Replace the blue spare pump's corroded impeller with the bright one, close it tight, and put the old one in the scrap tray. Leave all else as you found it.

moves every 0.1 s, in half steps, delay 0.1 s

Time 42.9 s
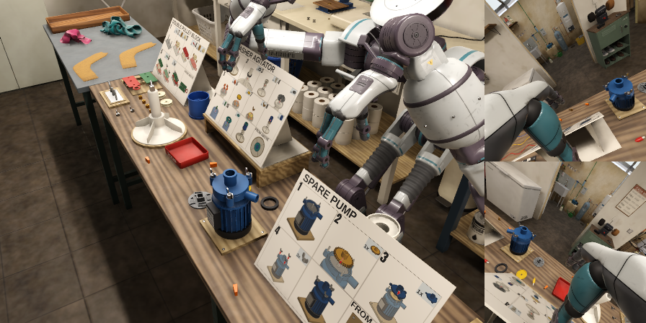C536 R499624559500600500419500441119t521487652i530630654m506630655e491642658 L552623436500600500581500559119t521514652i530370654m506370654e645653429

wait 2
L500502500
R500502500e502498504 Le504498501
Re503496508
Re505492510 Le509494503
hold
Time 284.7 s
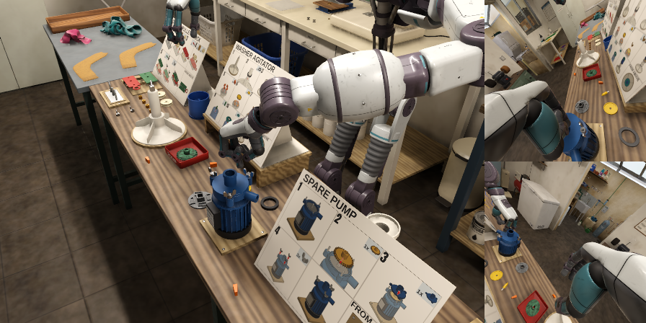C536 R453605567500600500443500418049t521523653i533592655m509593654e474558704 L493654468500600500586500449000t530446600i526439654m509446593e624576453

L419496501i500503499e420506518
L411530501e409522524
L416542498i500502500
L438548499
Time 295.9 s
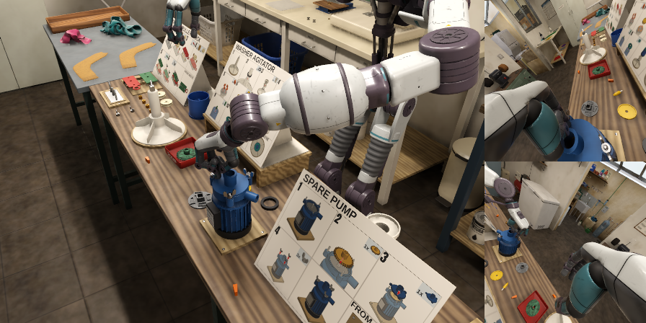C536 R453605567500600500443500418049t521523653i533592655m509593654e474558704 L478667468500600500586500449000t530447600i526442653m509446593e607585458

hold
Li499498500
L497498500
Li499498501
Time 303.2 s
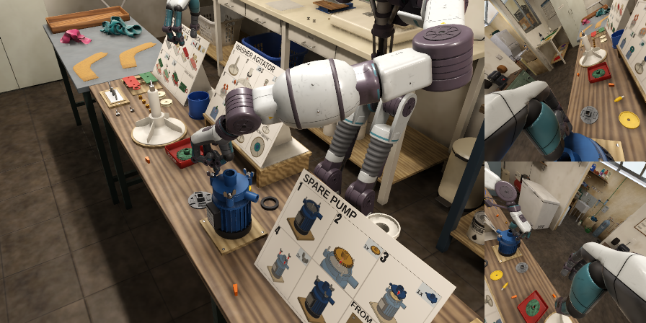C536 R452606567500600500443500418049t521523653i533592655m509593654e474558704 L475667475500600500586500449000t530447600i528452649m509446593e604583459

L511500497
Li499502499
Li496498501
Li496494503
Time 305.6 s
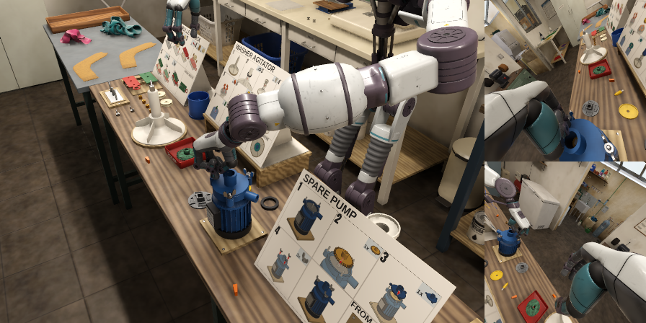C536 R453605567500600500443500418049t521523653i533592655m509593654e474558704 L477667468500600500586500449000t530446600i526441653m509446593e606585458

L496500499
L484500496
L473500496
L470500502
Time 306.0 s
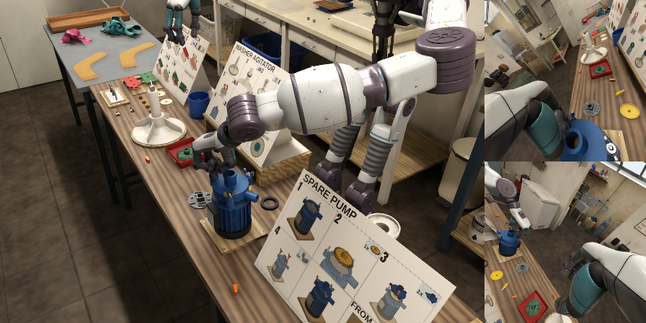C536 R453605567500600500443500418049t521523653i533592655m509593654e474558704 L476667467500600500586500449000t530446600i526441653m509446593e605585459

L475502512
L482502516i499496501
L486500517
hold
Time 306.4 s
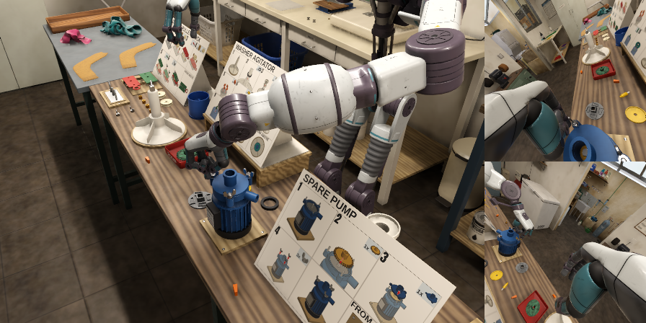C536 R452606567500600500443500418049t521523653i533592655m509593654e474558704 L471667469500600500586500449000t530446600i526440654m509446593e601586460

hold
Li499497501
hold
L499500504
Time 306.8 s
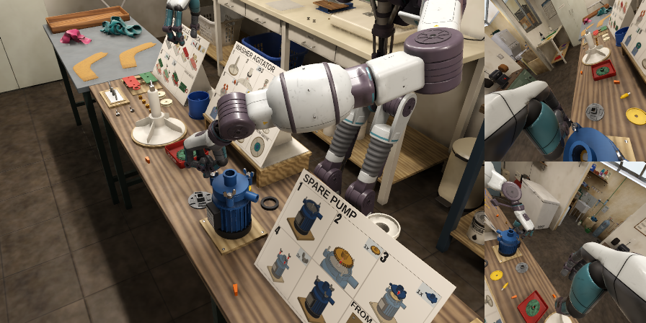C536 R453605567500600500443500418049t521523653i533592655m509593654e474558704 L471667470500600500586500449000t530446600i526439654m509446593e600586461

L499500510i499499500
L498500514
Li499500500e499490499
Li499497501
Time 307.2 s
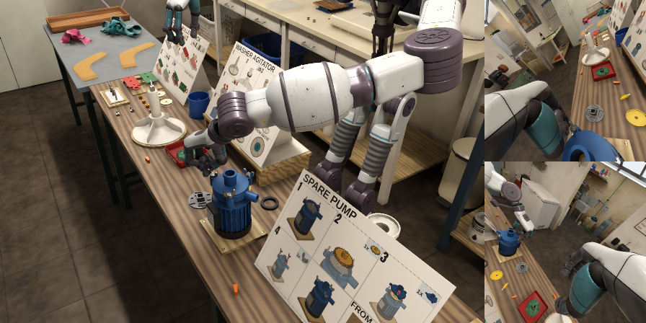C536 R452606567500600500443500418049t521523653i533592655m509593654e474558704 L470667472500600500586500449000t530445600i525438654m509446593e600585461

Li499498501
L501498501i500502499
Li500502499
L505500513i500503499
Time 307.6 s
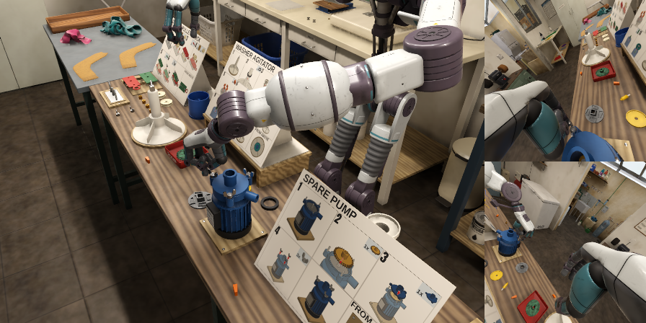C536 R452605567500600500443500418049t521523653i533592655m509593654e474558704 L471667472500600500586500449000t530445600i525437654m509446593e600584460

L509500522i500503499
L518500522i500504499
L523500514i499500500
L523500505i500501500
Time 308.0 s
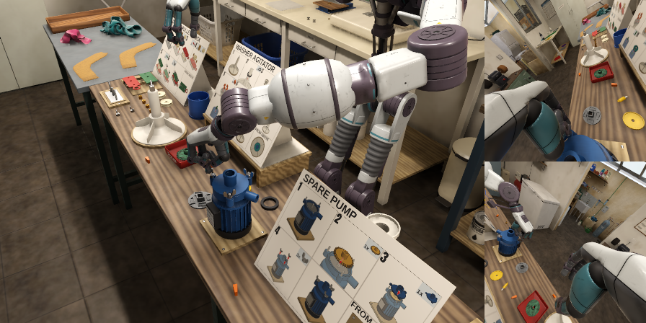C536 R452606567500600500443500418049t521523653i533592655m509593654e474558704 L473667475500600500586500449000t530445600i525438654m509446593e602584460

L518502501i500505498
L513502498i501506498
Li501506498
hold
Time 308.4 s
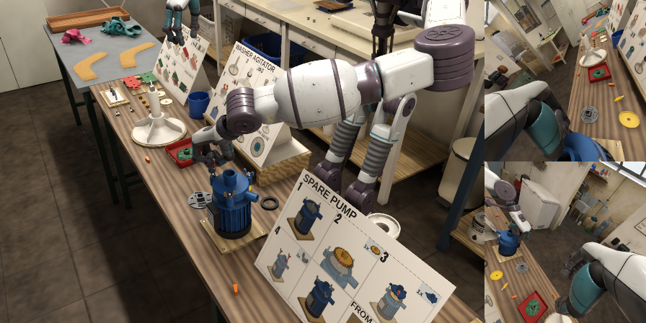C536 R452606567500600500443500418049t521523653i533592655m509593654e474558704 L475667475500600500586500450000t530445600i525435655m509446593e605583458

Li501507498
Li501508498
L507500498
L510502498i502511497
L510502498
Li502513496
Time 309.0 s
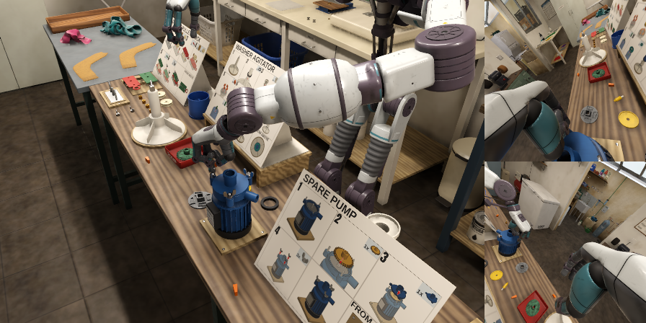C536 R452606567500600500443500418049t521523653i533592655m509593654e474558704 L476667475500600500586500450000t530445600i525434655m509446593e605583458

Li502514495
Li502515495
L508500497
L510500493i503516494
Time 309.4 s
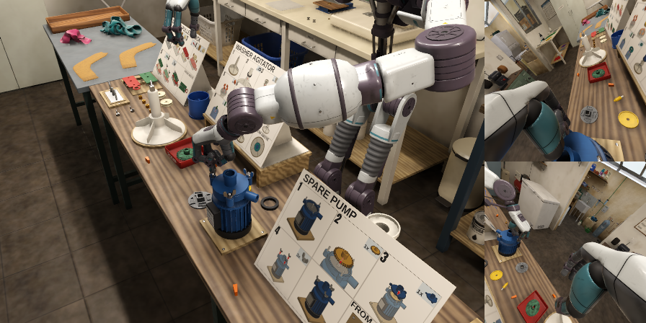C536 R452606567500600500443500418049t521523653i533592655m509593654e474558704 L476667475500600500586500449000t530445600i525436655m509446593e605583458

L508498488
L511498486
L514500485
hold
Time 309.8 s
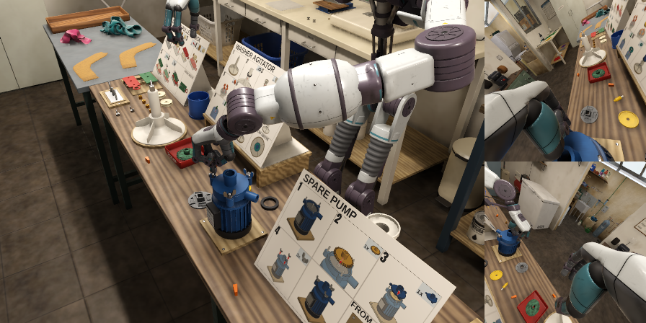C536 R452606567500600500443500418049t521523653i533592655m509593654e474558704 L476667475500600500586500449000t530446600i526437655m509446593e606584458

hold
Li502518493
hold
Rt500498500i500502500m501502500 L508500488
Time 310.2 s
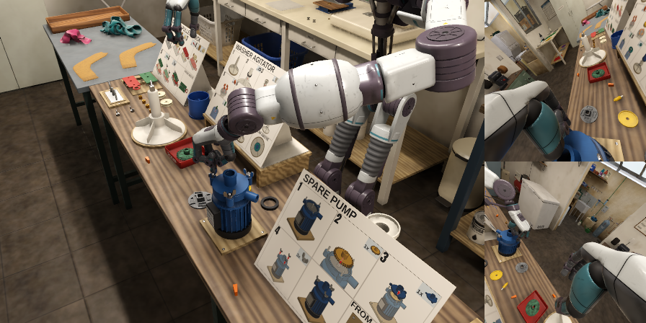C536 R452606567500600500443500418049t521523653i533592655m509593654e474558704 L476667475500600500586501449000t530446600i525437654m509446593e606584458

Rt500495500i500506500m501505500 L494500497
Rt500491500i500509500m500508500 L483494506i503518493e478490509
Rt500489500i500510500m500510500 L487466507i503517493e487474505
Rt500489500i500511500m500511500 L501432499500498500500e510458495
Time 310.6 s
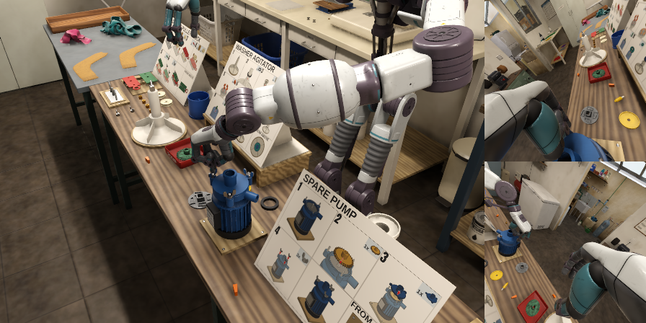C536 R453605566500600500443500418062t521517653i534599655m509599655e474558704 L474666476500600500586500449000t530447600i528444652m509446593e603582459

Rt500489500i500511500m500511500 L525420482500490500500i500511495
Rt500489500i500511500m500511500 L546426466500484500500i498501500
Rt500489500i500510500m500510500 L564440450500480500500i499498501
L576458443500478500500i500497501e586462479
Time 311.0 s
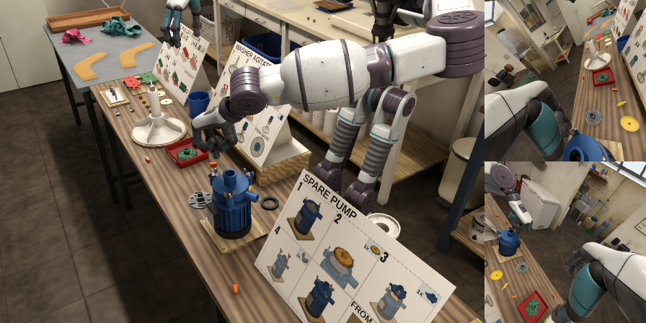C536 R452606567500600500443500418087t521505653i534612655m509612655e474558704 L478652472500600500589500455000t530448601i527446652m509446593e611574456

L580470438501474499500i499497501e591464482
L579470440501474499500e590470486
L580472441501474499500i500499500e590478489
L580470441500472500500i500499500e589480493
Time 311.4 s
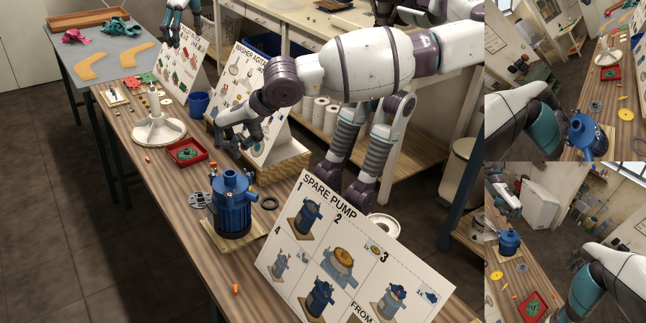C536 R453606567500600500443500418100t521497653i534618655m509618655e474559704 L497644459500600500596500474000t530446600i526440654m509446593e634566452

L580470441499472499500i500501500e588482498
L579470440499474499500e586482502
L578474441500478500500i500501500e579490503
L572478444501480499500
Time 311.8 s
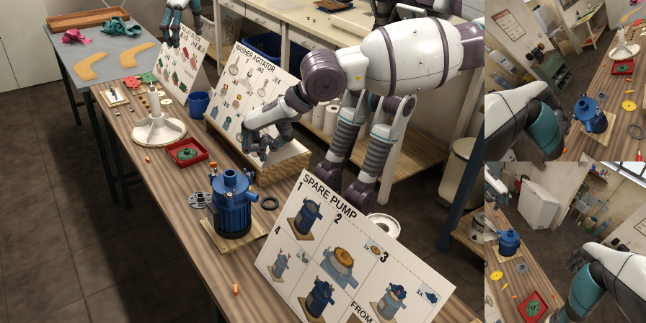C536 R453605567500600499443500418100t521497653i534618655m509618655e474558704 L511638448500600500600500491000t530445600i526441653m509446593e648563452

L560482455501484499500i500499500
L546484463499488499500
L535488475499494499500
L524490484499496499500
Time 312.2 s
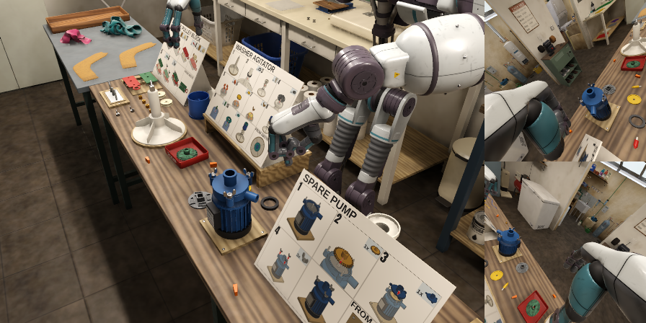C536 R453606567500600500443500418100t521497653i534618655m509618655e474558704 L524634438499600500600501503000t530446600i526440654m509446593e662564453

L511496491
L503498497
hold
hold
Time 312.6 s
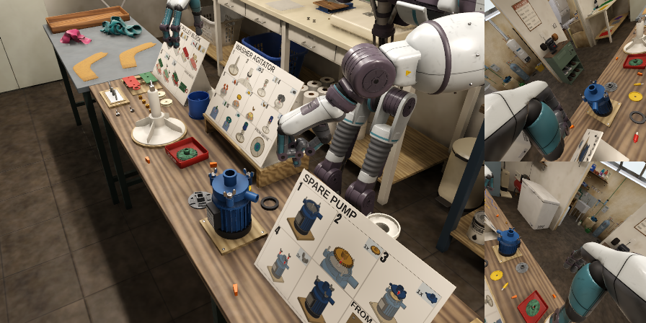C536 R453606567500600500443500418100t521497653i534618655m509618655e474558704 L528633436500600499600500505000t530446600i526441653m509446593e665564453

hold
hold
R501502501
hold
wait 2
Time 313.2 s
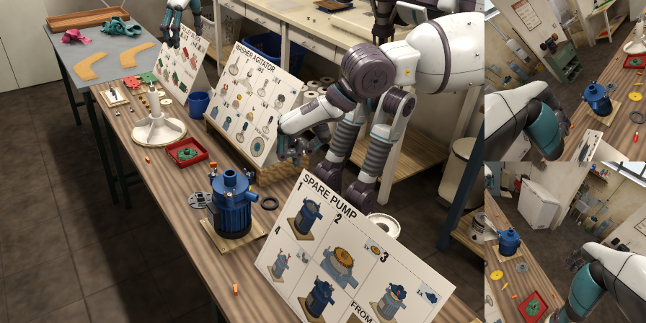C536 R453606567500600500443500418100t521497653i534618655m509618655e474558704 L528633436500600499600500505000t530446600i526441653m509446593e665564453

Li500498501
Lt499499509i499488503m500500505
Lt497508534i497468506m499495525
Lt494537551i501447503m497469550
Lt493560541i503446499m497442552
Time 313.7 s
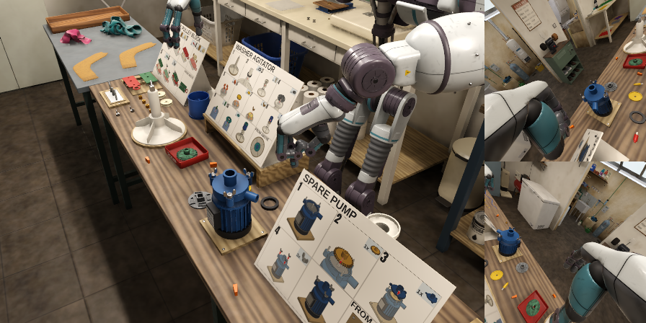C536 R453606567500600500443500418100t521497653i534618655m509618655e474558704 L528633436500600499600500505000t529446613i525430656m509446602e665564453

Lt495557517i505465496m498432532
Lt498532501i504478495m501461510
Lt499514498i502488497m501478501
hold
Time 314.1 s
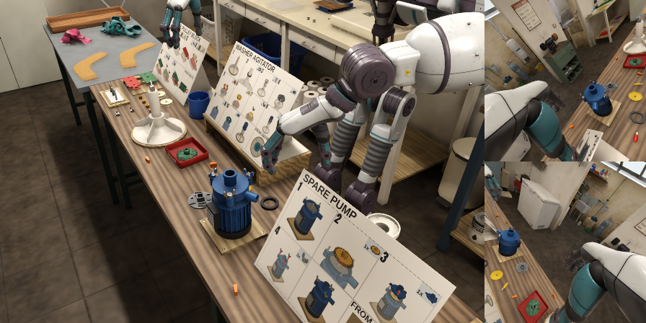C536 R453606567500600500443500418100t521497653i534618655m509618655e474558704 L528633436500600499600500505113t522510653i529376655m506378654e665564453

Lm500494500
hold
hold
hold
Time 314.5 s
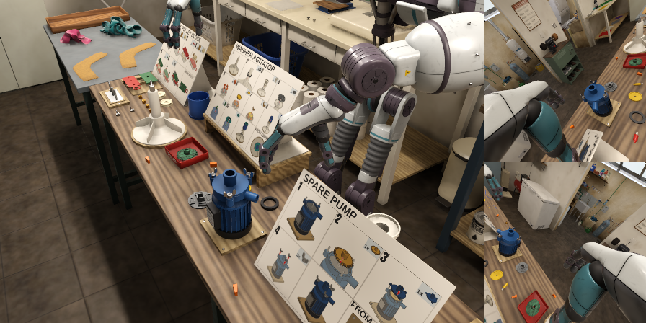C536 R453606567500600500443500418100t521497653i534618655m509618655e474558704 L528633436500600499600500505119t521513652i530370653m506370655e665564453

hold
hold
hold
hold
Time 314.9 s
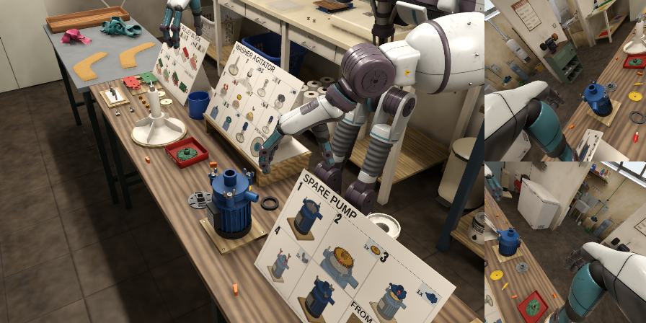C536 R453606567500600500443500418100t521497653i534618655m509618655e474558704 L528633436500600499600500505119t521513652i530370653m506370655e665564453

hold
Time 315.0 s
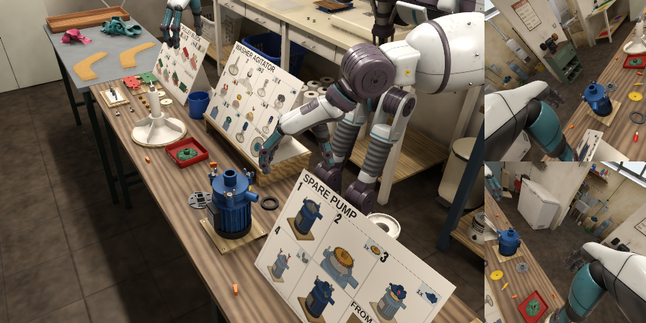C536 R453606567500600500443500418100t521497653i534618655m509618655e474558704 L528633436500600499600500505119t521513652i530370653m506370655e665564453

hold
hold
hold
hold
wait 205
done
